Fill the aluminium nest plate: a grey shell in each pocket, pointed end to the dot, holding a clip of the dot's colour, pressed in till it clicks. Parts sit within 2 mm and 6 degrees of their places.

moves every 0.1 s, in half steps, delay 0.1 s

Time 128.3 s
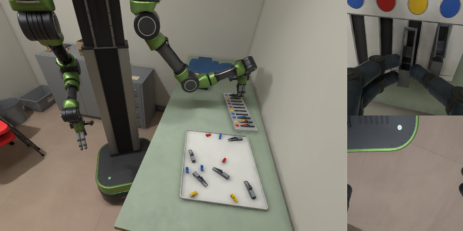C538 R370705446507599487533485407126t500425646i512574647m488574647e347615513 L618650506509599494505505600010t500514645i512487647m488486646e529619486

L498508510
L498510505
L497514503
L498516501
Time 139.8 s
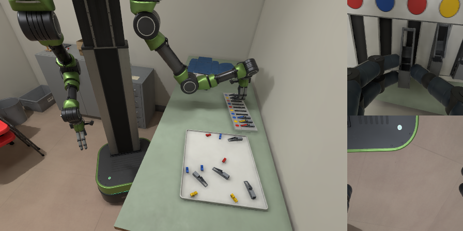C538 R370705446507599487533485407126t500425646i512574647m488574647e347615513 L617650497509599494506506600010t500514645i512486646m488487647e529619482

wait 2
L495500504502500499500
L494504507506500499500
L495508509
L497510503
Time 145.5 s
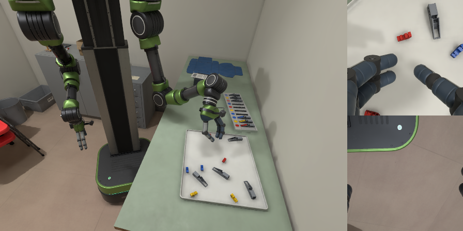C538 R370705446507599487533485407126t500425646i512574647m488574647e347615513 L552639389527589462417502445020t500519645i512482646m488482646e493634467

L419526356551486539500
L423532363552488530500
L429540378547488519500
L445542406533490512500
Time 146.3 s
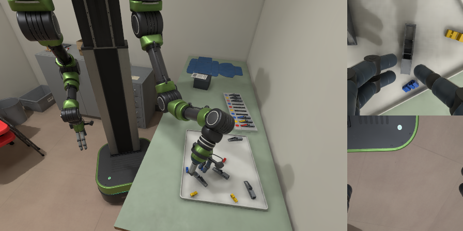C538 R370705446507599487533485407126t500425646i512574647m488574647e347615513 L533651356504600504424506436020t500519645i512482646m488482646e502620435

hold
hold
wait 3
L500498504
hold
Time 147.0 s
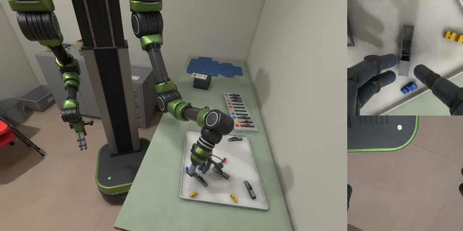C538 R370705446507599487533485407126t500425646i512574647m488574647e347615513 L533651355504600503424505436020t500519645i512482646m488482646e501620435

hold
hold
L501502502
L503506501
L503514501
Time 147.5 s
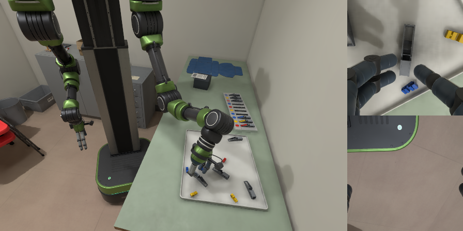C538 R370705446507599487533485407126t500425646i512574647m488574647e347615513 L533651356504600503424505436020t500519645i512482646m488482646e501620436

L501518502
L499522503
L499524503498500501500
L499522503
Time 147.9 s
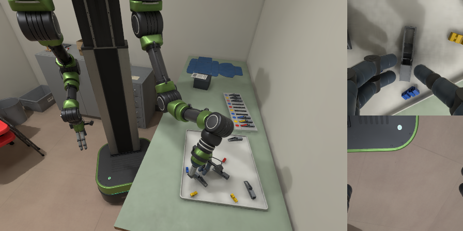C538 R370705446507599487533485407126t500425646i512574647m488574647e347615513 L533655356504600504424505436020t500519645i512482646m488482646e501621436

L501516502
L500508500
hold
L498500501
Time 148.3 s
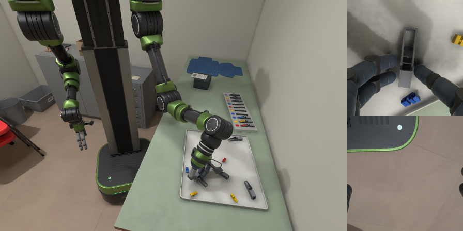C538 R370705446507599487533485407126t500425646i512574647m488574647e347615513 L534658356504600503424505436020t500519645i512482646m488482646e501621437

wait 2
Lt500496500i500504500m500504500
hold
Lt500496500m500504500
Lt500496500i500504500m500504500
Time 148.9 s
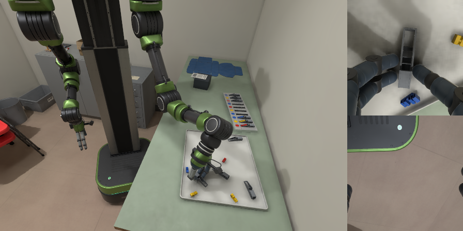C538 R370705446507599487533485407126t500425646i512574647m488574647e347615513 L533658356504600503424505436015t500517645i512485646m488484646e501621437

Lt500501500i500504500m500504500
Lt500499500i500501500m500501500
Lt500496498i500502499m500503499
Lt500491497i500504498m500504498
L499488503i500505498m500505498
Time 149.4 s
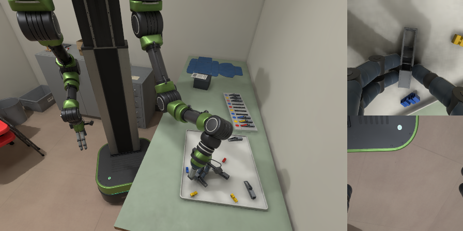C538 R370705446507599487533485407126t500425646i512574647m488574647e347615513 L533658356504600503424505436012t500516645i512486647m488486647e501621437

L499468503t500492497i500506498m500506498
L511446521495502498500
L532430554485508495500
L554430592472512490500
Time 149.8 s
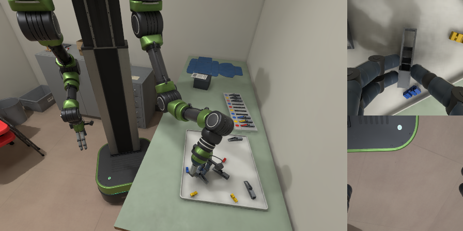C538 R370705446507599487533485407126t500425646i512574647m488574647e347615513 L534652357504600501423504436011t500514645i512487646m488486647e501621437

L569438621455514482500
L576452637449514472500
L578464643449514461500
L577472641457518449500
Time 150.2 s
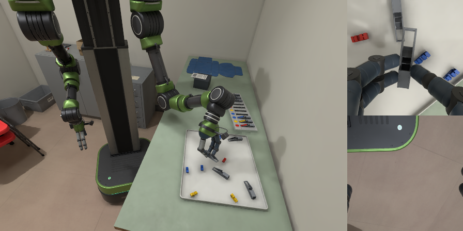C538 R370705446507599487533485407126t500425646i512574647m488574647e347615513 L546642376515596476418498442011t500514645i512487646m488486647e500629452

L576480639467520438500
L572484630483524425500
L567490622498526414500
L561492607516532409500
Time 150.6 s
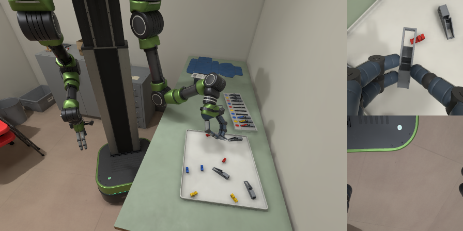C538 R370705446507599487533485407126t500425646i512574647m488574647e347615513 L560638399543579456415519451011t500514645i512486646m488486647e491635470

L553496595533536408500
L546498583549540412500
L542500573563544419500
L539500566574546428500
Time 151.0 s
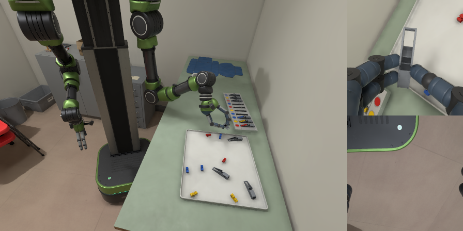C538 R370705446507599487533485407126t500425646i512574647m488574647e347615513 L570637415569557455430568477011t500514645i512486646m488486647e479637478

L537500561579546436500
L536500559586546446500
L537500561592546455500
L539498562597546463500
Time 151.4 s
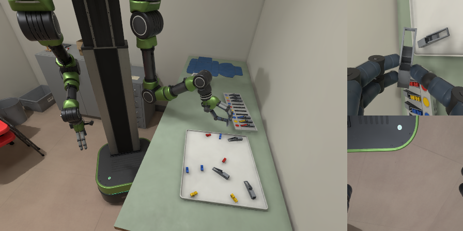C538 R370705446507599487533485407126t500425646i512574647m488574647e347615513 L576637425577549459460587529011t500514645i512486646m488486647e476638480

L543498565599544473500
L548498571601542488500
L556500581603538502500
L564502595597534518500
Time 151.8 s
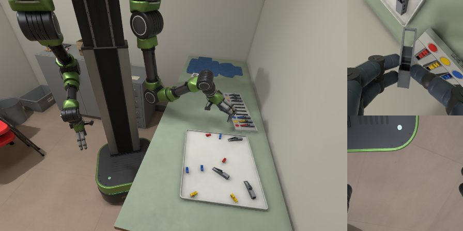C538 R370705446507599487533485407126t500425646i512574647m488574647e347615513 L583637437575559469486559580011t500514645i512486646m488486647e480637478

L573504606588530532500
L581508620571526544500
L587510628555522553500
L590516636538518558500
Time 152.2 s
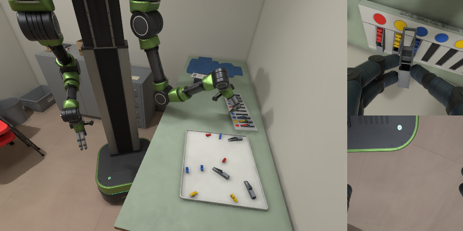C538 R370705446507599487533485407126t500425646i512574647m488574647e347615513 L595638455557581491496514599011t500514645i512486646m488486647e494635472

L592522639524516562500
L587530635509514563500
L578536621499510559500
L560540596495504545500t500494498i500507497m500507497
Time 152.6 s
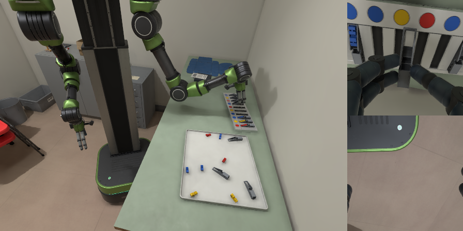C538 R370705446507599487533485407126t500425646i512574647m488574647e347615513 L610643478524597498504501600011t500514645i512486646m488486647e516627473

L538540564496502526500
L519530533
L505516513
L502506504
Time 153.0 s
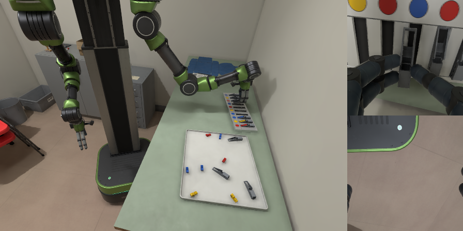C538 R370705446507599487533485407126t500425646i512574647m488574647e347615513 L616650488508600495505505600011t500515645i512487646m488487646e528620478

hold
hold
hold
hold
hold
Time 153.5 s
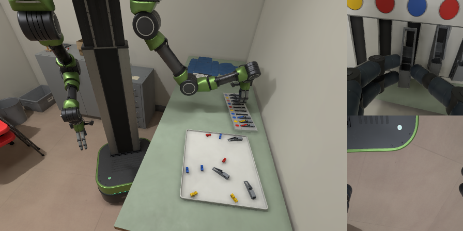C538 R370705446507599487533485407126t500425646i512574647m488574647e347615513 L616650488509600495505504600011t500515645i512487646m488487646e528620479

L497496499
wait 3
L499500503504498500500
L501504506506496499500
L501508506506496499500
L500510504504498500500
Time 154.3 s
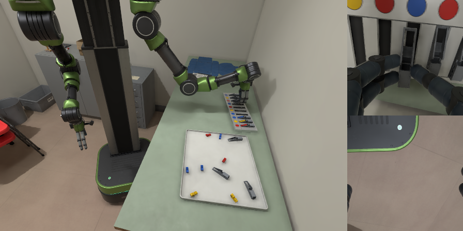C538 R370705446507599487533485407126t500425646i512574647m488574647e347615513 L616650489509600497504503600011t500515645i512487646m488487646e528620478

L499514503
L498516501
L496514500
L494510501501500502500
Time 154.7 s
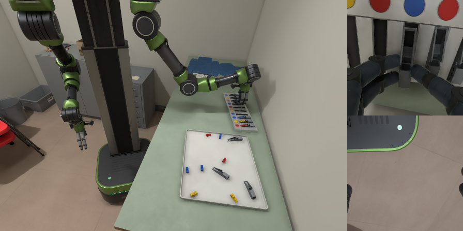C538 R370705446507599487533485407126t500425646i512574647m488574647e347615513 L616653489508600499503501600011t500515645i512487646m488487646e528620478

L494506501500500504500
L494504501501500506500
L496500500501500506500
L498500501501500508500
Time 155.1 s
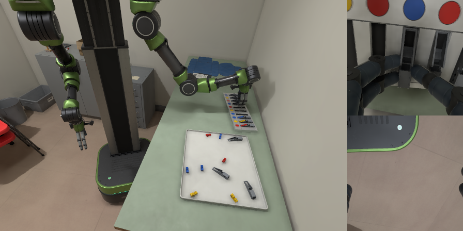C538 R370705446507599487533485407126t500425646i512574647m488574647e347615513 L616655489506600499503501600011t500515645i512487646m488487646e528620478

hold
L500498500500500504500
hold
hold
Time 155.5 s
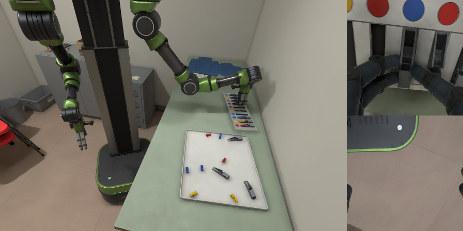C538 R370705446507599487533485407126t500425646i512574647m488574647e347615513 L616655490503600500503500600011t500515645i512487646m488487646e530619478

hold
Lt500496499i500503499m500503499
Lt500501500i500501500m500501500
Lt500502500i500498500m500498500
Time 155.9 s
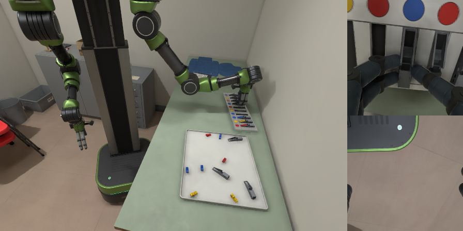C538 R370705446507599487533485407126t500425646i512574647m488574647e347615513 L616655489502600499503501600011t500515645i512487646m488487646e530618478

Lt500503500i500497500m500497500
hold
hold
L498488501i500498500m500498500
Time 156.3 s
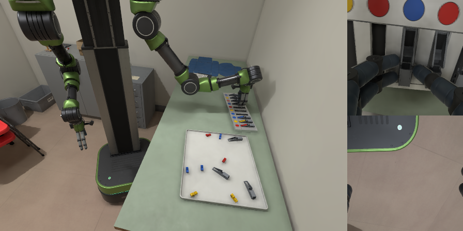C538 R370705446507599487533485407126t500425646i512574647m488574647e347615513 L616655489502600499503501600017t500518645i512484646m488484646e530618478

L497472499t500501500
L490450481502502490500i500498500
L474432450506504473500m500499500
L455430415505502456500
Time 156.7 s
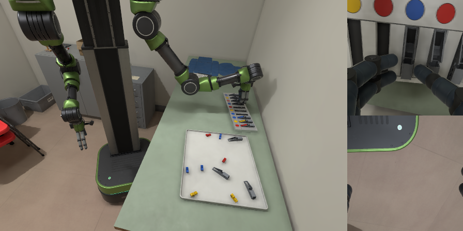C538 R370705446507599487533485407126t500425646i512574647m488574647e347615513 L615650488505600500503500600019t500519645i512483646m488483646e530618478

L441440386502496443500
L435454371492488436500
L432468366478482433500
L434476369461476438500
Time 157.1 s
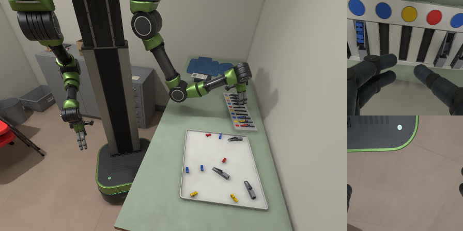C538 R370705446507599487533485407126t500425646i512574647m488574647e347615513 L607640469537593501500499600020t500519645i512482646m488482646e515627472

L437484377443474444500
L442488388430470452500
L449494400418466461500
L454496411409462475500
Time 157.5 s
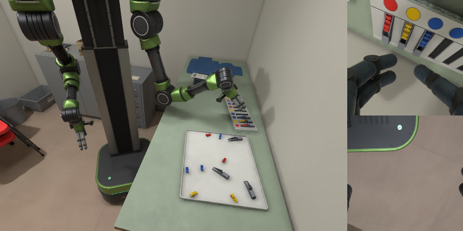C538 R370705446507599487533485407126t500425646i512574647m488574647e347615513 L598637448566573483489533594020t500519645i512482646m488482646e497634471

L460498421404460489500
L466500430402458500500
L468500435405454512500
L470500439406454525500
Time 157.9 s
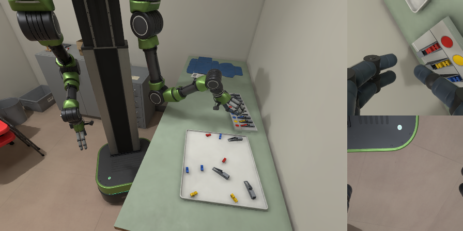C538 R370705446507599487533485407126t500425646i512574647m488574647e347615513 L592636434578552466474577559020t500519645i512482646m488482646e487636475

L472500440410452534500
L472500440414452543500
L473500437420452553500
L472500434426454562500
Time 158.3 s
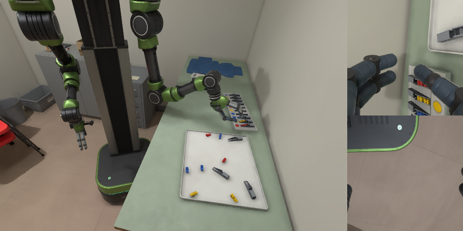C538 R370705446507599487533485407126t500425646i512574647m488574647e347615513 L587636424579549463449586504020t500519645i512482646m488482646e485637476

L472500429435456571500
L469500422444456578500
L465500413455460584500
L460504400471462586500
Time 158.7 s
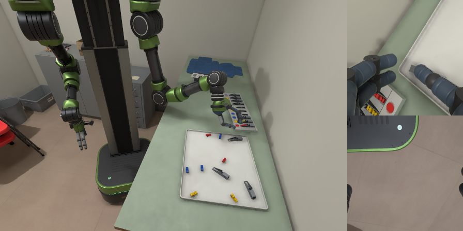C538 R370705446507599487533485407126t500425646i512574647m488574647e347615513 L582636412566565462425553459020t500519645i512482646m488482646e491636473

L456506386487466586500
L451508375502468582500
L447512366517472575500
L445520360532476565500
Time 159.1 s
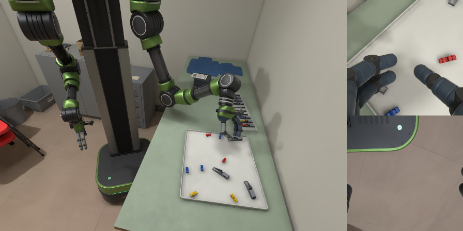C538 R370705446507599487533485407126t500425646i512574647m488574647e347615513 L574638392536588468421511440020t500519645i512482646m488482646e503631463

L444526358545480555500
L446534367548482542500
L447540381540480529500
L457544409527482517500
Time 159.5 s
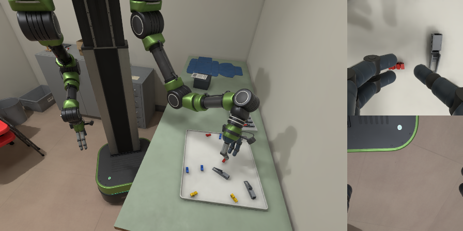C538 R370705446507599487533485407126t500425646i512574647m488574647e347615513 L565644369508600495427503432020t500519645i512482646m488482646e514619443

L472542444
L486530473
L494518492
hold
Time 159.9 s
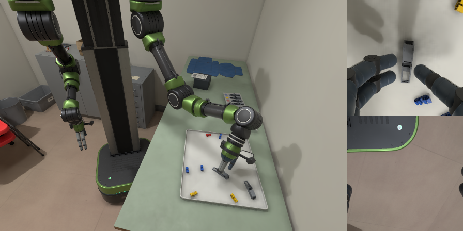C538 R370705446507599487533485407126t500425646i512574647m488574647e347615513 L560651360503600504431505428020t500519645i512482646m488482646e515613434

hold
hold
hold
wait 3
L499498503
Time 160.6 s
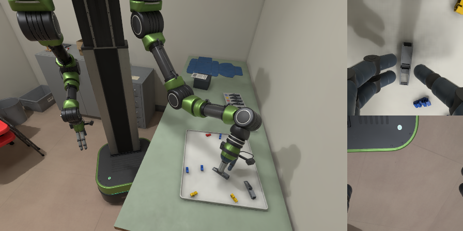C538 R370705446507599487533485407126t500425646i512574647m488574647e347615513 L560651359503600503431505428020t500519645i512482646m488482646e515613434

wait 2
L501504502502498499500
L501512502
L501520502
L499526503500498500500
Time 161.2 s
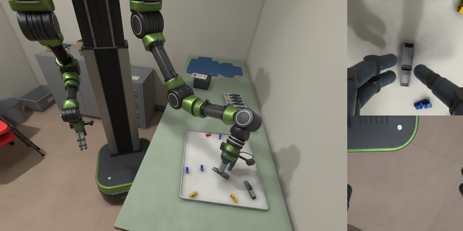C538 R370705446507599487533485407126t500425646i512574647m488574647e347615513 L560653360504600504432506427020t500519645i512482646m488482646e515613434

L498526501
L498522501
hold
L499506503
